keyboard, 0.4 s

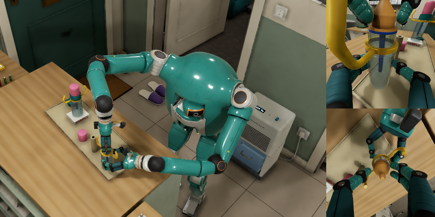R -164 1331 1094, 0 100 -3, 12 -3 -99, 42, tips 0 -30 146, 12 29 147, -12 30 147. L -159 1423 1089, -92 25 31, 32 0 95, 48, tips 0 33 145, 12 -32 146, -12 -33 146. Base. Camera 1500, 4 71 70, 100 -6 0

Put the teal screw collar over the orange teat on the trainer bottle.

R> a5 r43 w3 z3 thumb 0 -2 0 index 0 2 0 middle 0 1 0 L> x15
